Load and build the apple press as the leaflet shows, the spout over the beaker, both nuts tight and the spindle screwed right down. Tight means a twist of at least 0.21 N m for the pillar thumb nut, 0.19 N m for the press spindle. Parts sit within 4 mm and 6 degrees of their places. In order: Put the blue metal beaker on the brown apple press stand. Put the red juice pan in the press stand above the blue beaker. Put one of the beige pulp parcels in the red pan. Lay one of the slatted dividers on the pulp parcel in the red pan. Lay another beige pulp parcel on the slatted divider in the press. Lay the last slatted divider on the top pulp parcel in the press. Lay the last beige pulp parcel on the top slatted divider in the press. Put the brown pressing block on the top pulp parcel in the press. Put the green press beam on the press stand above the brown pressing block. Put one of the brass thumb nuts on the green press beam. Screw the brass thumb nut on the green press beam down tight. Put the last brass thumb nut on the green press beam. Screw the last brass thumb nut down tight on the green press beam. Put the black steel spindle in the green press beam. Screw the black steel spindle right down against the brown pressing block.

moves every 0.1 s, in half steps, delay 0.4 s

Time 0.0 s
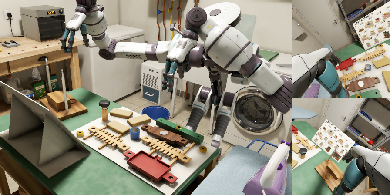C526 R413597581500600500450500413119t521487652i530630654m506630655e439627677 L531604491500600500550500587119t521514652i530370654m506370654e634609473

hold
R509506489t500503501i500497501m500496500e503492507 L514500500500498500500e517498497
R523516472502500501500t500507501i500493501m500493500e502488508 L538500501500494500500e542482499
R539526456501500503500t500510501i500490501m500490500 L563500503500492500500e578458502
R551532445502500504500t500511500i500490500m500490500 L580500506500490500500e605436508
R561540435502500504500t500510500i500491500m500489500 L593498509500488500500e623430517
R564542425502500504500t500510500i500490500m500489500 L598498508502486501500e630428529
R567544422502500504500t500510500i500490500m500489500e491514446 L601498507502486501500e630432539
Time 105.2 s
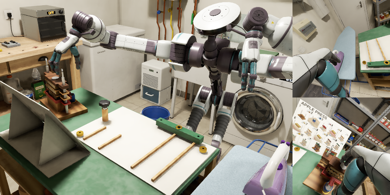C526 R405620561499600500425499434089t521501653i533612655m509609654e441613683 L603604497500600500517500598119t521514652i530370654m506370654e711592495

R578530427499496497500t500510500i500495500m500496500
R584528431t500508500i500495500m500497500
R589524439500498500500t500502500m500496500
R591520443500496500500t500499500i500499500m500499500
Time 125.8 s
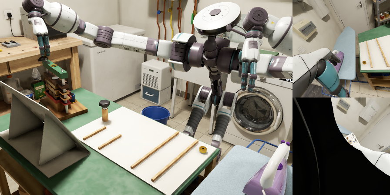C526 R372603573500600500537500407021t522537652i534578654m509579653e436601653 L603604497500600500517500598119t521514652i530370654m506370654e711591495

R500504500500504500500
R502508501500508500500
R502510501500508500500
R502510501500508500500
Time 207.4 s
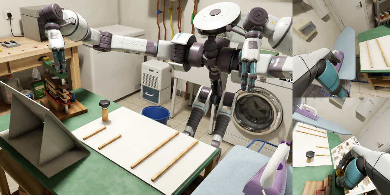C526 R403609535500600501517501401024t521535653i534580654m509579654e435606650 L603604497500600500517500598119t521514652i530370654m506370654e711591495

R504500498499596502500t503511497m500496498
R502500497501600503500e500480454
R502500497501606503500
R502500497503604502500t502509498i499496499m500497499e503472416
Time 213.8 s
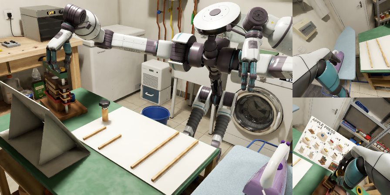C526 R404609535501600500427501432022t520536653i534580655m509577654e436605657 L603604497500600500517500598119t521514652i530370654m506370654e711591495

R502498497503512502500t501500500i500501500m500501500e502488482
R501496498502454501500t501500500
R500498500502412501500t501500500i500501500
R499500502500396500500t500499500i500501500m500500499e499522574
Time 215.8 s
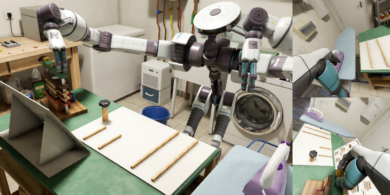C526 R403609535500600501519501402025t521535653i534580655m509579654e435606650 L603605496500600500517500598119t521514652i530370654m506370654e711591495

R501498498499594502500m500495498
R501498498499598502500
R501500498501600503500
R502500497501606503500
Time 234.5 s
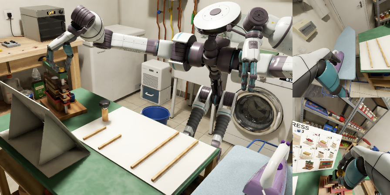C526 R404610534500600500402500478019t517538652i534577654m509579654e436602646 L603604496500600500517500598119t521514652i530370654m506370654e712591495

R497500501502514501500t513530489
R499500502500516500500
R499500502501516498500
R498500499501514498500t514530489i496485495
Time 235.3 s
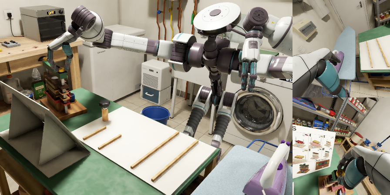C526 R404610535500600500400500498019t518538652i535578654m508577654e436600642 L603604497500600500517500598119t521514652i530370654m506370654e711591495

hold
R500502500t510525492i497487496m500490496
Rt504510498i499495499m500496499
Rt500499500i500501500m500501500
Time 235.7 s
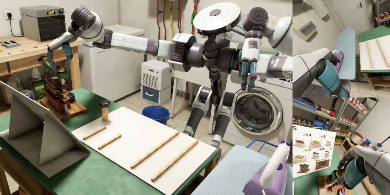C526 R404609535500600499400500496019t520538652i535578654m508577654e436600642 L603604497500600500517500598119t521514652i530370654m506370654e711591495

hold
Rt501499500
R500496500i499500500m500501500
R501474498t501498500i500502500m500502500
R507454497t501494500i500506500m500507500
R532456492500492500500t501490500i499510500m500510500
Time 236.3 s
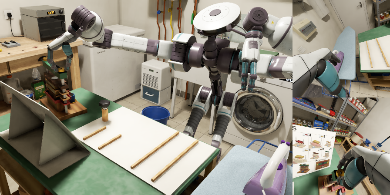C526 R404610535500600500400500496023t519536653i535580654m508579654e436600642 L603604497500600500517500598119t521514652i530370654m506370654e711591495

R557472487500482500500t501499500i499501500m501502500e503486499
R578490485500472500500t501499500i499501500m501502500e501492506
R592502482500466500500t501497500i500503500m500504500e499504509
R598522479500462500500t500492500i500508500m500509500e498508506
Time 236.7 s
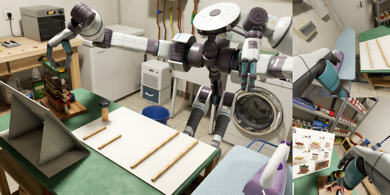C526 R404605535500600500400500497028t520533653i535583654m508582654e436599640 L603604497500600500517500598119t521514652i530370654m506370654e711591495

R598542476501462498500t500489500i500510500m500510500
R584554479499462497500
R569564486499462497500i500504500
R559576491499462497500
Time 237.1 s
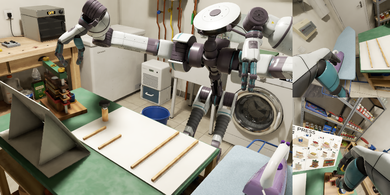C526 R423602530499600500403499474041t521527653i534589655m509589654e436598641 L603604497500600500517500598119t521514652i530370654m506370654e711591495

R553582492499462497500e496532535
R547582491499462497500e496528531
R543576490499464497500e498528528
R534570492499474497500
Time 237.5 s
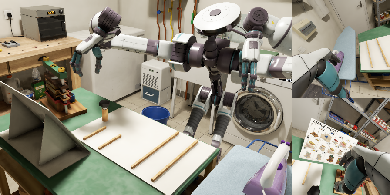C526 R440614526499600500415499448059t521518653i534597655m509597654e435604645 L603604496500600500517500598119t521514652i530370654m506370654e712591495

R527562496498486499500
R517552499498494499500
R511540502
R503522502
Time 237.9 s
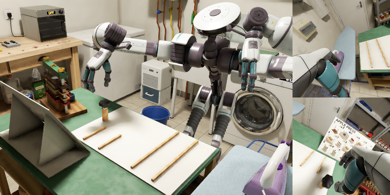C526 R450631524499600501431500427059t521518653i534598655m509598654e435610650 L603604497500600500517500598119t521514652i530370654m506370654e712591495

hold
hold
hold
R501514503500498500500
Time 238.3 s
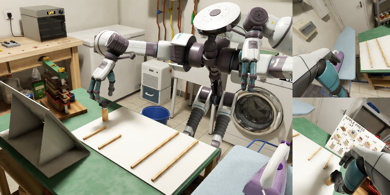C526 R453640524500600500435500424059t521518653i534598655m509598654e435613651 L603604497500600500517500598119t521514652i530370654m506370654e712591495

R499528504503496499500
R499530504
R502524501t500503500i500498500m500499500
R503514499t500506500i500495500m500495500
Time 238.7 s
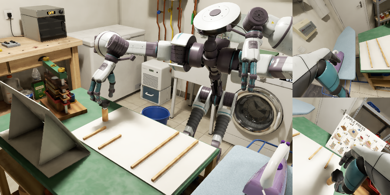C526 R454642524500600500435500424059t521518653i534598655m509598654e435614652 L603604497500600500517500598119t521514652i530370654m506370654e712591495

R500508500t500509500i500492500m500492500
Rt500511501i500490500m500490501
Rt500510501i500501500m500494501
Rt501504499i499498499m500499499
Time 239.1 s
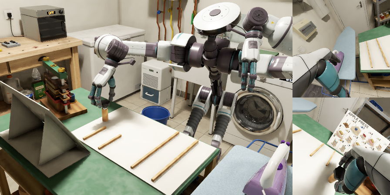C526 R454647525500600501436501423057t521519653i534597655m509597654e435615653 L603604497500600500517500598119t521514652i530370654m506370654e712591495

Rt501510497i499494498m500496497
Rt501515496i499490498m499493497
Ri499491499
R500498500t501517497i499490499m500492498
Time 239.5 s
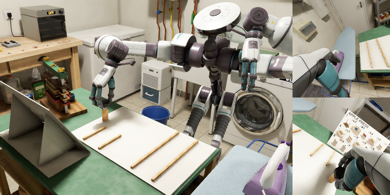C526 R454647525500600501436501423047t521525654i534593655m509591656e435615653 L603604497500600500517500598119t521514652i530370654m506370654e712591495

R501486498e499492502
R501472498e499486497
R501454498e500480493
R501440498500500500500
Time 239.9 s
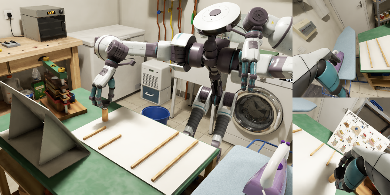C526 R454648525500600501436501423045t521526653i534592654m508591654e435615653 L603604497500600500517500598119t521514652i530370654m506370654e712591495

R501428498
R499424502
R488418507
R479416510500498500500e504470498
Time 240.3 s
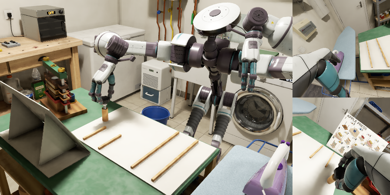C526 R454641525500600501436501423045t521525653i534591655m509591654e435613652 L603604497500600500517500598119t521514652i530370654m506370654e711591495

R467420517500486500500
R459424521500474500500
R450420524500466500500
R444416525500464500500
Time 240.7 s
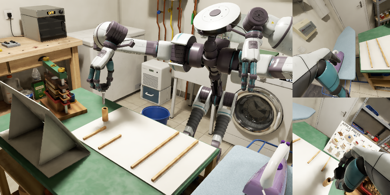C526 R452624526500600501436501423045t521526653i534591655m509591654e435608650 L603604496500600500517500598119t521514652i530370654m506370654e711591495

R439416527500466500500
R435420526500466500500e503484507
R428428529498464499500e503480502
R418436532500464500500
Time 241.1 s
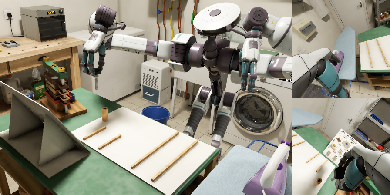C526 R443607530500600501453501412045t521526653i534591655m509591654e436605653 L603604497500600500517500598119t521514652i530370654m506370654e712591495

R411452536500466500500
R407464539500466500500
R403482541500466500500
R406492540499466502500e499490483
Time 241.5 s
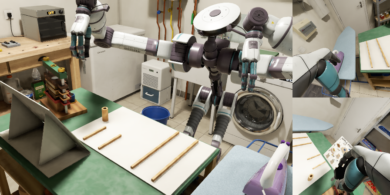C526 R428590537500600500478501402045t521526653i534591655m509591654e436601654 L603605497500600500517500598119t521514652i530370654m506370654e711591495

R416500535501466503500e502486482
R431502531502468501500
R442506526502478501500
R448508520502488501500
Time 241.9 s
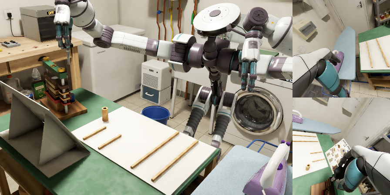C526 R408584545501600500504500400045t521526653i534591655m509591654e436600651 L603604497500600500517500598119t521514652i530370654m506370654e711592495

R462514518
R475516512
R488510507501500503500
hold
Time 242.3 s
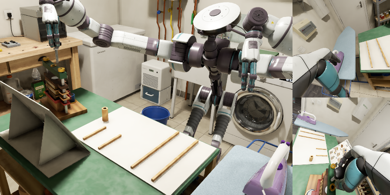C526 R393584552501600499524499403045t521526653i534591655m509591654e436598647 L603604497500600500517500598119t521514652i530370654m506370654e712591495

hold
hold
hold
R501502498
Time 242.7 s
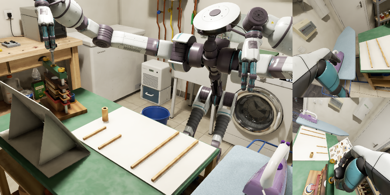C526 R388587555500600500526500403045t521526653i534591655m509591654e436598646 L603604497500600500517500598119t521514652i530370654m506370654e712591495

R501506498
R503510499
R503510499
R500510500
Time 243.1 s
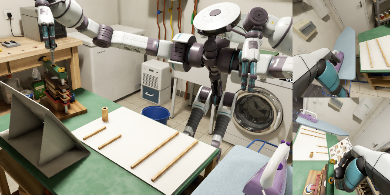C526 R388587554500600500526500403045t521526653i534591655m509591654e436598646 L603604497500600500517500598119t521514652i530370654m506370654e712591495

R497510501
R499510502
R500508500
R502508501
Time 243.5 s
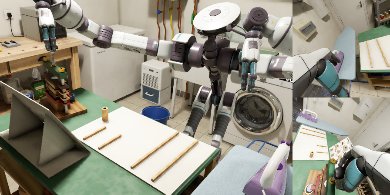C526 R389589554500600500526500403045t521526653i534591655m509591654e436599647 L603604497500600500517500598119t521514652i530370654m506370654e712591495

R502510501500496500500
R500512500500492500500
R500512500501492498500
R500510500501492498500
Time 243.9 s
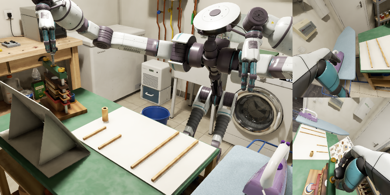C526 R388591554500600500526500403045t521526653i534591655m509591654e436601648 L603604497500600500517500598119t521514652i530370654m506370654e712591495

R500510500500492500500
R500510500500490500500
R500510500500490500500
R500512500500492500500
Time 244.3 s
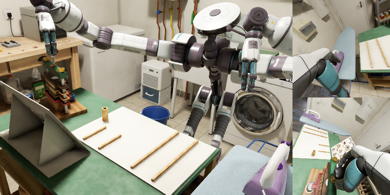C526 R388594554500600500531500405045t521526653i534591655m509591654e436602648 L603604497500600500517500598119t521514652i530370654m506370654e712591495

R500512500500492500500e500498500
R499512502500492500500
R501510503500492500500
R502510501500492500500
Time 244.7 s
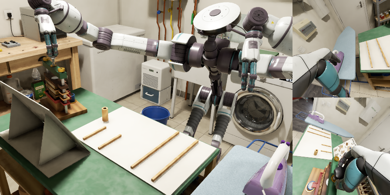C526 R388596554500600500537500407045t521526653i534591655m509591654e435603646 L603604497500600500517500598119t521514652i530370654m506370654e712591495

R500510500500492500500
R499510502500492500500
R499510502
R500510500
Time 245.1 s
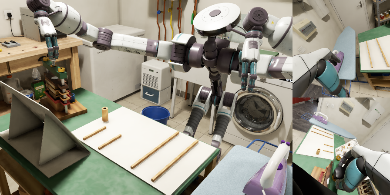C526 R388600555500600500543500410045t521526653i534591655m509591654e435603646 L603604497500600500517500598119t521514652i530370654m506370654e711591495

R500510500
R502498501
Rt505517497
hold
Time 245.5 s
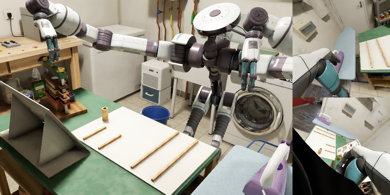C526 R388602555500600500547500412045t520526653i534591655m509591654e435604646 L603604496500600500517500598119t521514652i530370654m506370654e711591495

hold
hold
hold
R503496502502544501500
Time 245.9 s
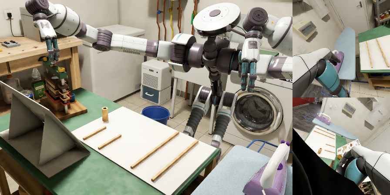C526 R388602554500600500547500412045t520526653i534591655m509591654e435604646 L603604496500600500517500598119t521514652i530370654m506370654e711591495

R503496502502588501500t505515497m500493498
R503498502500602500500i498492499m500494499
R503498502497600501500t503514498e508508578
R503498499499600502500t503513498i498492499
R504498498499598502500
R502500497499598502500t502512498
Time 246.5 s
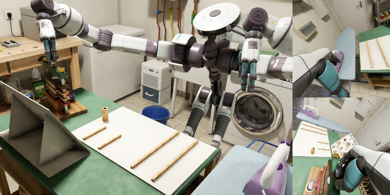C526 R388602554500600502517502401045t521526653i534591655m509591654e435606654 L603605496500600500517500598119t521514652i530370654m506370654e711591495

R501500498501600503500t502512498i499492499m500495499e501488488
R501500498501602503500t501506499i499496499m500498499
R499500497501604503500t499500500i500501500m500501500
R501500496501574503500t499500500
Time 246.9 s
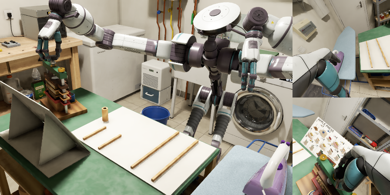C526 R388602554501600501446502416045t522526653i534592655m509591654e437607665 L603604497500600500517500598119t521514652i530370654m506370654e712591495

R501498496503528502500t501500500i500501500m500501500
R500500500502474501500t501500500i500501500m500501500
R501500503502428501500t501499500i500502500m500502500e504510548
R499500504500404500500t500495500i500505500m500505500
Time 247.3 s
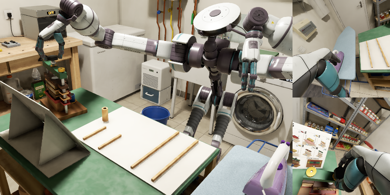C526 R388602554501600499401501483048t521524653i534592655m508592654e436604656 L603604497500600500517500598119t521514652i530370654m506370654e711591495

R499498504498398499500t499492500i500506500m500506500
R499500502498400499500t499494500
R498500499497400498500t500498500m501501500e501504506
R500502500498400496500
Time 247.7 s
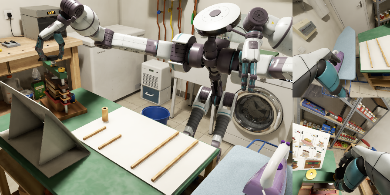C526 R388602554500600501407500464050t522523653i534593655m508593655e436605660 L603604496500600500517500598119t521514652i530370654m506370654e711591495

R499500502499400497500
R499500502498400499500t500504500i500497500m500497500
R498500499499398497500t500507500i500493500m500494500e497480414
R499500497499412497500t500510500i500490500m500491500
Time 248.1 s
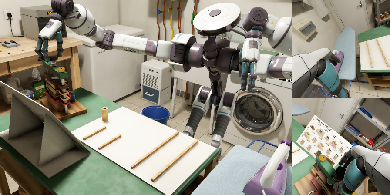C526 R388602554499600501456501410062t521517653i534599655m509599655e437607665 L603604497500600500517500598119t521514652i530370654m506370654e711591495

Rt500510500i500494500m500495500
R501500498503508499500t500499500i500494500m500499500
R502498501503560499500t499504499i500498499m500499499
R502500501500590500500t500509498i499496499m500496499
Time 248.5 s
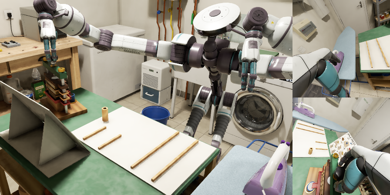C526 R388602555499600500530500405055t522520653i534596655m509596655e435605652 L603604497500600500517500598119t521514652i530370654m506370654e711591495

R501500503497598501500t501514498i499495499m499494499
R502500501497598501500e509506573
R501500498499598502500t502511498i499494499m500494498
R501500498499596502500
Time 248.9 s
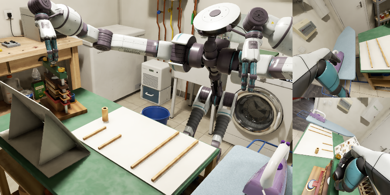C526 R388602554500600501530501405048t521523654i534590655m509592654e435605651 L603604496500600500517500598119t521514652i530370654m506370654e711591495

R499500497499598502500
R499500497499600502500t501509499i499495499m500495499e499486480
R499500497501602503500t500504500i500498500m500498500
R499500497502602501500t500501500i500501500m500501500
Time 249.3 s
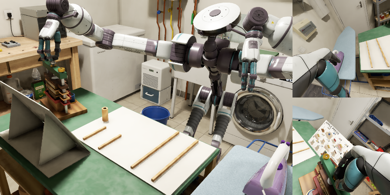C526 R388602554501600501450501413045t521525653i534590655m509591654e437607665 L603604497500600500517500598119t521514652i530370654m506370654e711591495

R499500497502566501500t499500500
R498502499503518502500t501500500i500501500m500501500
R501502503503464502500t501499500i500502500m500501500
R501500503502420501500t501498500i500503500m500503500e505510554
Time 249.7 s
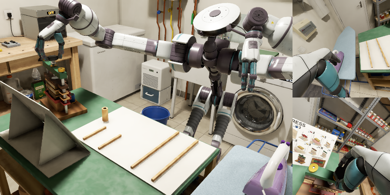C526 R388602554501600499408501461046t521524653i534590655m509591654e436605661 L603604497500600500517500598119t521514652i530370654m506370654e711592495

R499500504500402500500t500494500i500507500m500506500
R499498504498400499500m500506500
R499502502497400498500m500503500
R499500502497402498500t500499500
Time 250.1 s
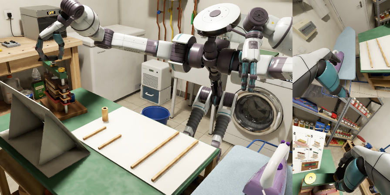C526 R388602553500600501405500470050t521523653i534592655m509594654e436605661 L603604496500600500517500598119t521514652i530370654m506370654e711592495

R499500502498402496500e497498479
R500498500499402497500
R497498501499400497500t500504500i500497500m500497500
R498502499499396497500t500508500i500493500m500493500
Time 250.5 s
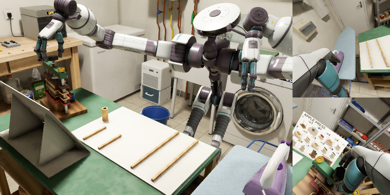C526 R388602554499600501451501413061t521517653i534598655m509599654e437608665 L603604497500600500517500598119t521514652i530370654m506370654e711592495

R499502497499416497500t500511500i500490500m500491500e501480416
Rt500510500i500495500m500490500
R502496501503514499500t500498500i500499500m500495500
R503498502502564501500t500504499i499498499m500500499
